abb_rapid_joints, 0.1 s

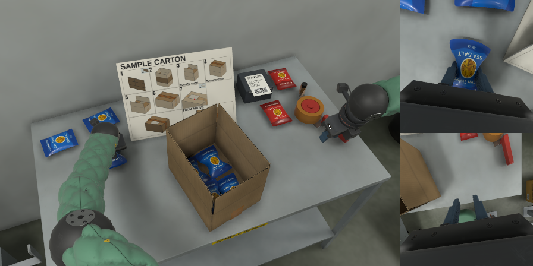R joints 90 54 -110 125 -117 70 78, 661 -218 281, 26 0 -97, 0 -100 0, 31. L joints 69 30 -104 46 -96 41 24, 1031 387 22, 34 0 -94, 0 -100 0, 41. Torso joints 861. Base. Camera 240 385 1110, 55 -25 -80, -39 -92 2
T_ROB_R: MoveAbsJ [90.3,54.0,-110.5,124.7,-117.5,69.5,77.7], vmax, fine, tool0;
T_ROB_R: g_MoveTo 30.6;
T_ROB_L: MoveAbsJ [69.5,30.0,-103.7,46.1,-95.8,41.2,23.6], vmax, fine, tool0;
T_ROB_L: g_MoveTo 41.1;
Set_torso [861.1];
Set_base [0.0,0.0,0.0];

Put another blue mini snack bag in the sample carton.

T_ROB_R: MoveAbsJ [90.3,54.0,-110.5,124.8,-117.5,69.5,77.7], vmax, fine, tool0;
T_ROB_L: MoveAbsJ [71.4,32.0,-103.9,50.1,-96.7,42.6,25.6], vmax, fine, tool0;
T_ROB_L: g_MoveTo 38.1;
